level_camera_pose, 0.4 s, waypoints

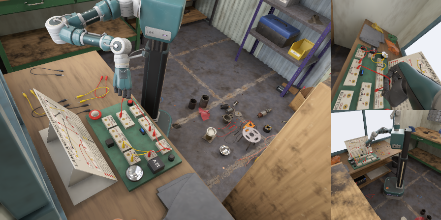R -67 800 780, 1 100 0, 19 0 -98, 0, tips 17 42 107, 20 51 108, 6 45 63, -10 43 56, -22 42 51. Base. Camera 1791, 10 74 67, 99 -14 0
R483700445501600500519500402000t500500500i500500500m500500500r500500500l500500500 B500500500

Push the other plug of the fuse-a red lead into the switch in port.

Rt502511493i501489493l501500500
